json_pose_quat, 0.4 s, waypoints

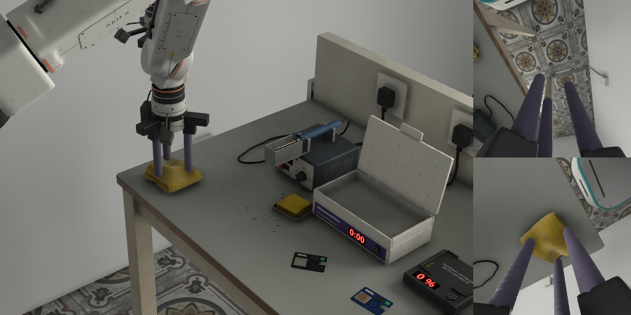R 521 -44 41, 0 0 -100, -99 -17 0, 56. L 647 173 112, 0 0 -100, 7 100 0, 40. Camera -214 -1190 919, 52 66 -54, 79 -62 1
{"right": {"position": [0.521, -0.044, 0.041], "rotation": [0.001, 0.765, -0.644, -0.001], "gripper": 0.056}, "left": {"position": [0.647, 0.173, 0.112], "rotation": [0.002, -0.035, -0.999, 0.001], "gripper": 0.040}}

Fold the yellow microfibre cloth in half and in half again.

{"right": {"position": [0.520, -0.044, 0.061], "rotation": [0.002, 0.765, -0.644, -0.001]}}
